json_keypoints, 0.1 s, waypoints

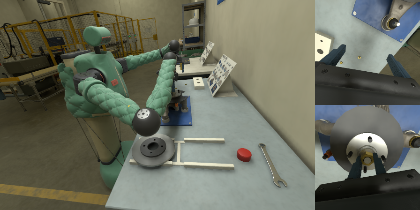R 588 -36 162, 0 1 -100, -41 91 1, 30. L 589 230 214, 0 0 -100, -96 -28 0, 110. Base. Camera 729 -973 535, -24 86 -45, 97 21 -12
{"right": {"points": [588.1, -37.6, 281.8, 598.3, -58.9, 161.5, 577.9, -13.6, 162.1]}, "left": {"points": [588.9, 230.0, 333.9, 526.4, 211.8, 214.0, 651.0, 248.8, 213.8]}, "base": [0.0, 0.0, 0.000]}

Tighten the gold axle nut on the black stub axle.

{"right": {"points": [588.1, -37.4, 282.0, 584.9, -58.7, 161.8, 590.8, -13.1, 162.3]}, "left": {"points": [589.1, 230.4, 333.9, 526.2, 212.2, 214.2, 651.0, 248.7, 213.6]}, "base": [0.1, 0.0, 0.000]}
